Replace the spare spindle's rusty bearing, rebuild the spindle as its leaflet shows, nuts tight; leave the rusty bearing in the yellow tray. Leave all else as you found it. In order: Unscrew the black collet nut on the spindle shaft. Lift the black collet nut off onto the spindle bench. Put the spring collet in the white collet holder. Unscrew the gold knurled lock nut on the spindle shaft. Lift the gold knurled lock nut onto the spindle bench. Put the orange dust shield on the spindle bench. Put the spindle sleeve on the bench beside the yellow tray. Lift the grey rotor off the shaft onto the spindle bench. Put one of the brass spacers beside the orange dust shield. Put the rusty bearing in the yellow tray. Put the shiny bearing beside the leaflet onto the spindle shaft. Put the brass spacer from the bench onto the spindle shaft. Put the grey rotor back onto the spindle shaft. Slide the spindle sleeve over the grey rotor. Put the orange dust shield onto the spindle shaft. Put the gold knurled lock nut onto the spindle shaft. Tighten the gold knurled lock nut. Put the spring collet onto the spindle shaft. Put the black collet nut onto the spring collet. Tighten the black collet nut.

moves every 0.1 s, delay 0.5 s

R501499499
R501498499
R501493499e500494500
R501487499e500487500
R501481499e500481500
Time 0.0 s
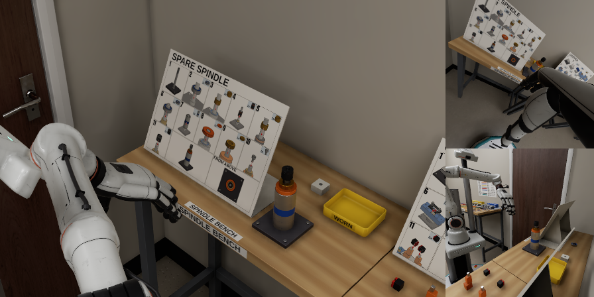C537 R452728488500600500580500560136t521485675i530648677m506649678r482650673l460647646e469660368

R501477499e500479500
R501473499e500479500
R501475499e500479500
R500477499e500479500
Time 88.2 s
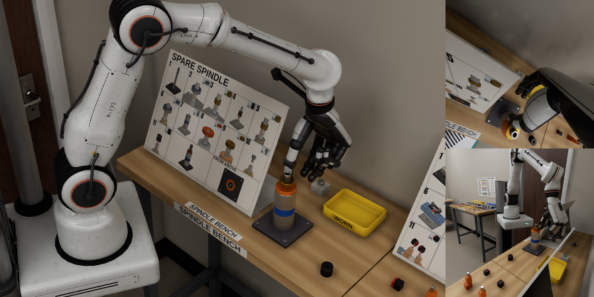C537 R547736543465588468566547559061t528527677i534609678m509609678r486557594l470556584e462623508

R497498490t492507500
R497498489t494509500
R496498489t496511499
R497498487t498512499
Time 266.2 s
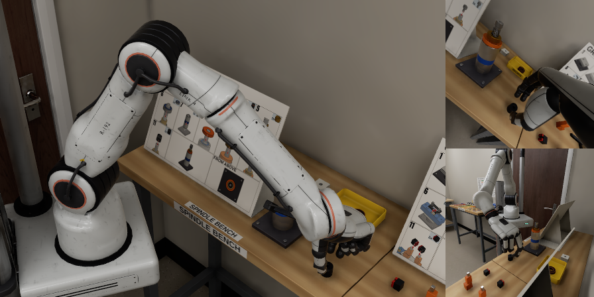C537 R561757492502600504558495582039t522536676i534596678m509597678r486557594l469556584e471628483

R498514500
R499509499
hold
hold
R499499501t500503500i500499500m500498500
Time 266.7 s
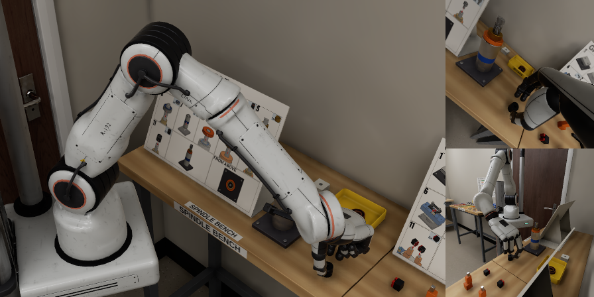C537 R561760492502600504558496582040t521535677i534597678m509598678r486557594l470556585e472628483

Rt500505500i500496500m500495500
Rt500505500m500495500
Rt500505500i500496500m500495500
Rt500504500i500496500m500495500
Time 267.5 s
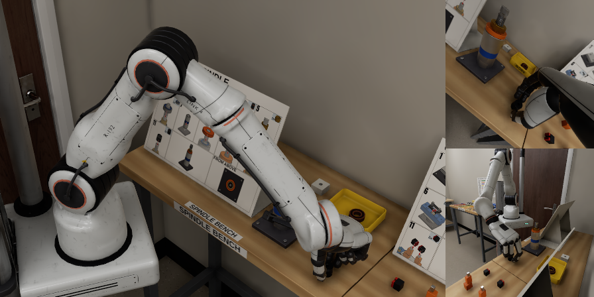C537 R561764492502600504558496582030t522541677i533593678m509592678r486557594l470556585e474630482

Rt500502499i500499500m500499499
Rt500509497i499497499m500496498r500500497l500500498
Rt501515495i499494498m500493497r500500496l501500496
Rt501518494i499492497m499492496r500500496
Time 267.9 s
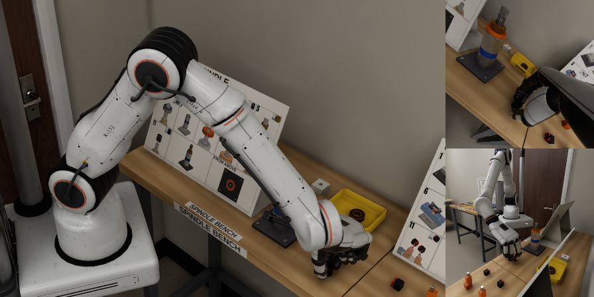C537 R561764492502600504558496582021t522545677i534589678m509586678r486557594l470556585e474630482

Rt501517495m499491496r500500496l501501496
Rr500500496l501501496
Rr500500496
Rr500501496l500501497
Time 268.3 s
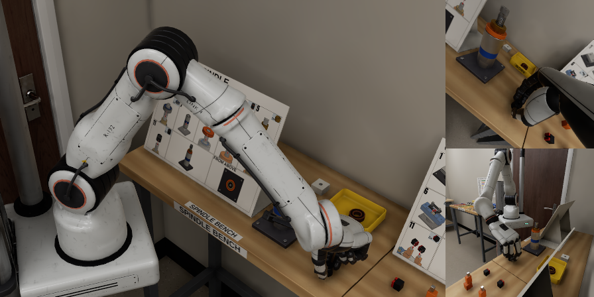C537 R561764492502600504558496582018t522547676i533588678m509585678r486557592l470556583e474630482

R499498500r500501496l500501497
R499492500
R499484500r499501496l500501497
R498470501
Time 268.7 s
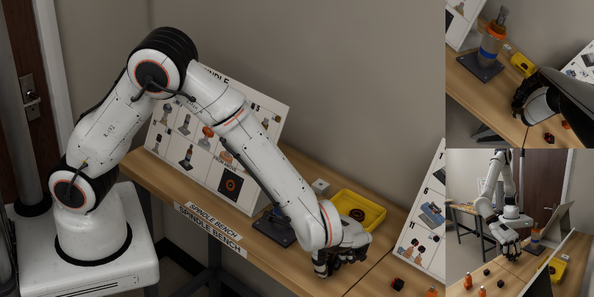C537 R561764492502600504558496582016t522548676i534587677m508585678r486557587l470557578e475630482

R497457503500499500500
R495449508r500502499l500501499
R493449512500499501500
R490449517500499501500
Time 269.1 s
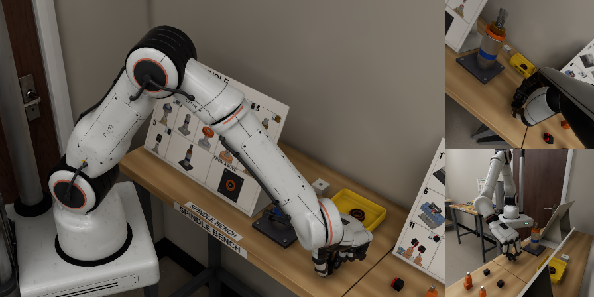C537 R561761492502600504558495581016t522548676i534587677m508585678r486558582l470558575e473629482

R488452521500499501500i498492498r499502499
R485456527500499501500
R482460531500498501500
R480465535
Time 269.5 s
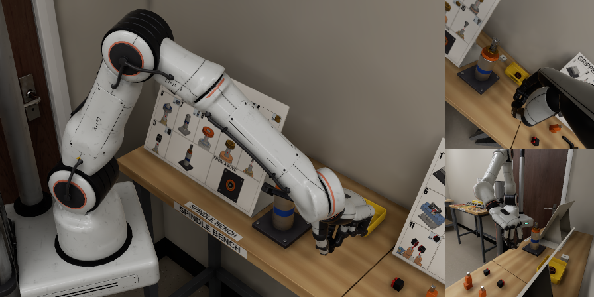C537 R559741495503600504557495582016t522548676i534587677m508585678r486559580l469559573e460622487

R478470538
R477478541500499500500
R477485542
R480497535501499501500
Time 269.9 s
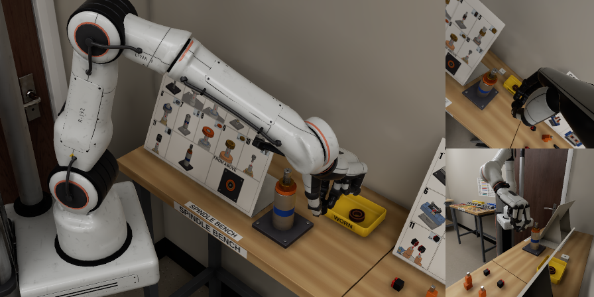C537 R553722506503600503555496583016t522548676i533587678m508585677r485561579l469560572e445617493

R485508524
R492514513
R497514505501499500500
R500509500
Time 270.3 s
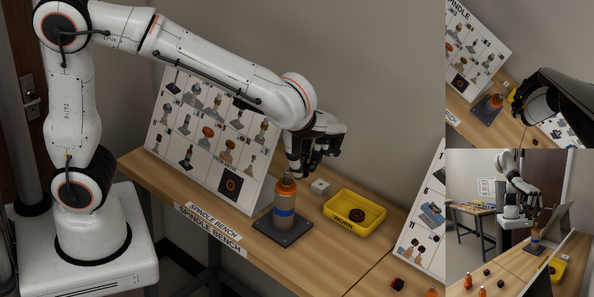C537 R543712523503600502555497584016t522548676i533587678m508585677r485561579l469560572e430616496

R500503499
hold
hold
hold
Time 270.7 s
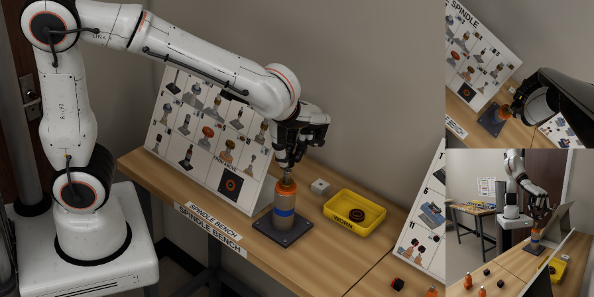C537 R538717530502600502554497584016t522548676i533587678m508585677r485561579l469560572e428616496

R499501498
R498502497
R498504498
R499505499
R499505500
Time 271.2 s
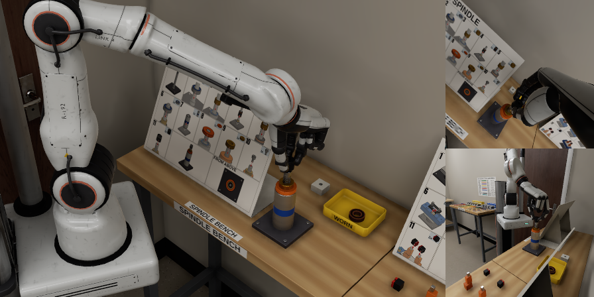C537 R539718530502600503553496584016t522548676i533587678m508585677r485561579l469560572e429616496

R499505500
R499505500
R500505499
R500504499
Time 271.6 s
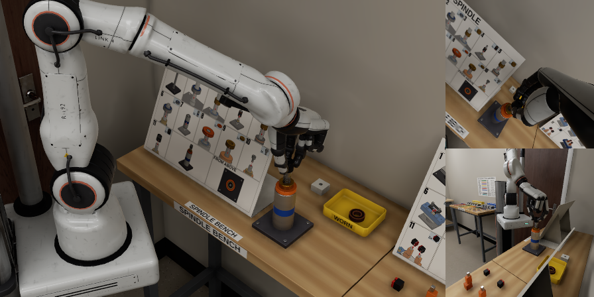C537 R538719529502600503553496584016t522548676i533587678m508585677r485561579l469560572e429616496

R499504500
R499503500
R499499499t500515496
hold
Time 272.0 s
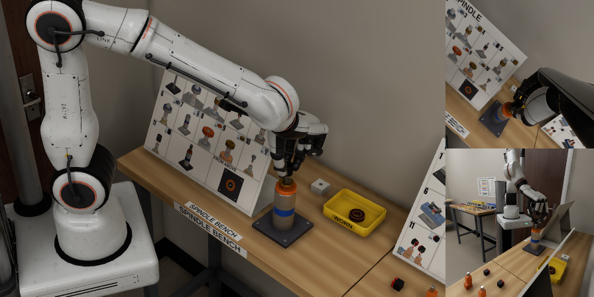C537 R538722529502600503553496584016t522548676i533587678m508585677r485561579l469560572e430616496

R499499500
hold
hold
hold
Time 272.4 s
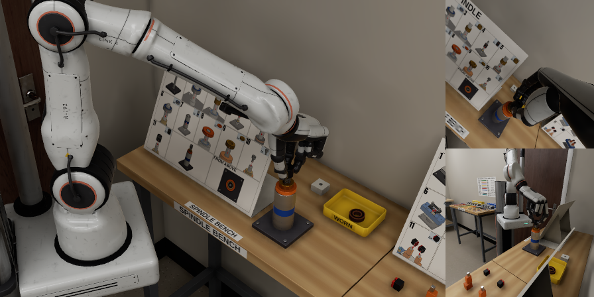C537 R538723529502600503553496584016t522548676i533587678m508585678r485561579l469560572e431616496

R499499500500503500500
R498499500501508500500
R498499500500512500500
R498499500500515499500
R498499500500517499500
R498500500500518500500
R498500500499518500500
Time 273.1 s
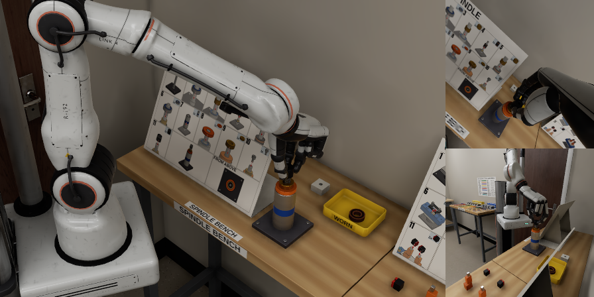C537 R538723529502600503555497583016t522548676i533587678m508585678r485561579l469560572e430616496

R498500500499518499500
R498500500499517499500
R499499500500514500500
R499499500500510500500
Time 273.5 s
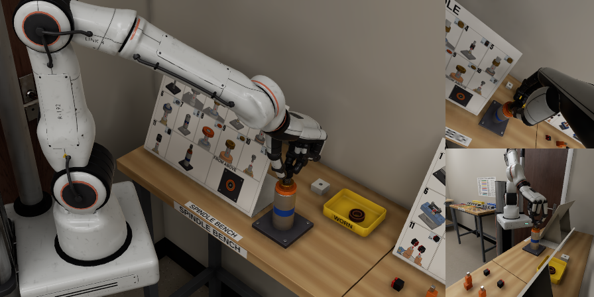C537 R538723529503600503574496567016t520548676i533587678m508586678r485561579l469560572e422616496

R499499500499506499500
R499499500499503499500
hold
hold
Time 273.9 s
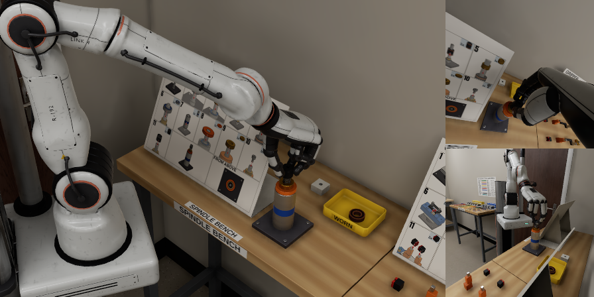C537 R538723530503600502589496546016t520549676i533587678m508586678r485561579l469560572e416617495

Rt502511497i499493498m500493497
Rt501504499i500498499m500498499
Rt500499500i500501500m500501500
Rt500499500i500501500m500501500
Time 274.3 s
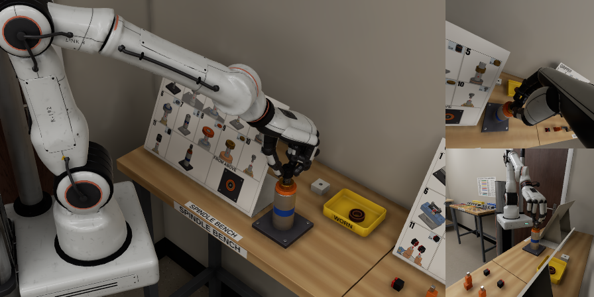C537 R538723530504600501592496538016t520549676i533587678m508586678r485561579l469560572e415617494

Rt500498500i499502500m500502500
R500500500t500498500i500502500m500502500
Rt500494500i500506500m500505500r500499502l500499502
Rt501489500i500511500m500512499l500500504
Rt501484500i500515500m500515500r500497508l501498505
Rt501483500i500516500m501516500r500498506l502497508
Ri500509500
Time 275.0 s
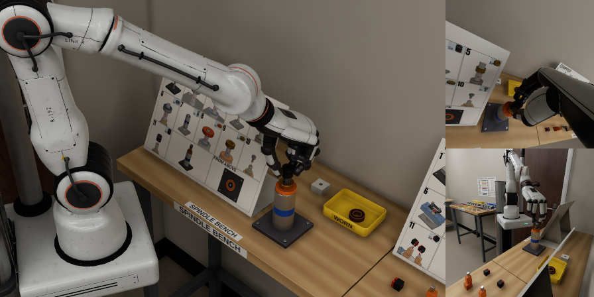C537 R538723530504600501592496538022t520546677i533590678m508589678r485561579l469560572e415617494

Rr500500503l501498504
Rm500501500r500500503l500500503
Rr500500503
Rr500500503l501500502
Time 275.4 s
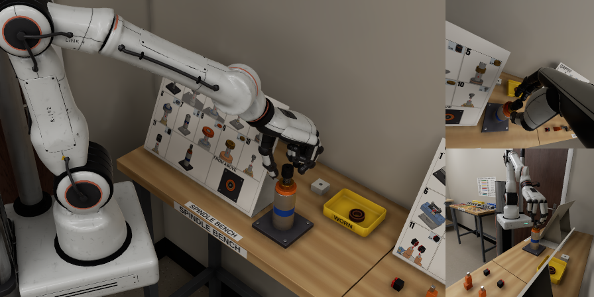C537 R538723530504600501592496538055t521529677i534606678m508605678r485558587l469557579e415617494

Rr500500503
hold
hold
R500499500500499500500
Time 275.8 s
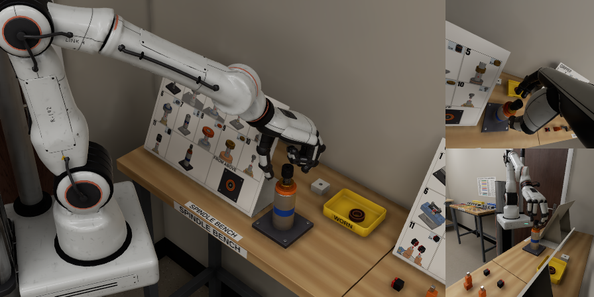C537 R538723530504600501592496538065t521524677i534610678m509610678r486558591l469556584e415617494

R501499500500493500500r500499501
R503499500500486501500
R504499501501482501500
R504498502501481500500
R503498502501486500500
R502498501501492500500
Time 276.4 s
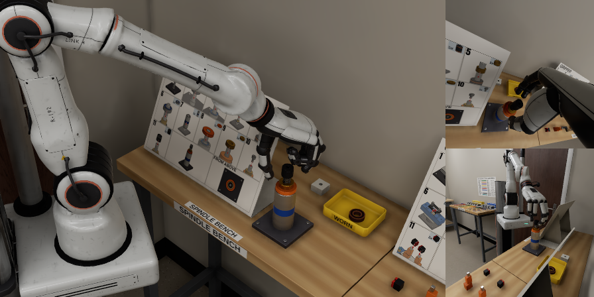C537 R538723530504600501591496540065t521523677i534610678m509610678r486558593l470555585e416617494

R503501503497496505500
R504503504492499511500
R506505504488500514500
R506505504487500515500
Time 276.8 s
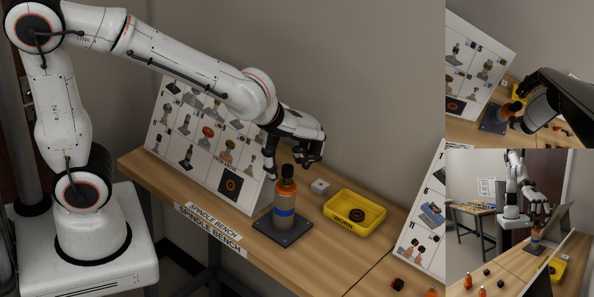C537 R539722531503600502580496560065t521523677i534610678m509610678r486557594l470555585e421616496

R505506503488500514500
R504507503488500513500
R503505502491500510500
R501502501495500506500
